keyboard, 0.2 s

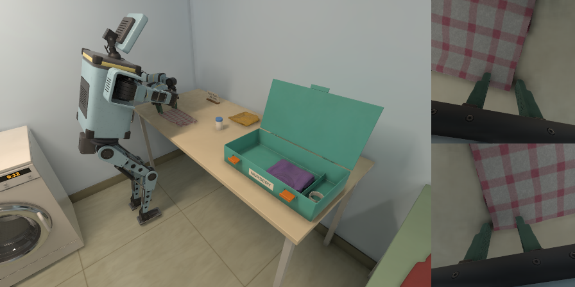R -473 723 1609, 14 99 -4, 64 -12 -76, 42. L -372 721 1698, 1 99 -15, -65 12 75, 42. Base. Camera 1547, -1 55 84, 100 2 0

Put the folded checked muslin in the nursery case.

R> f2 L> f2
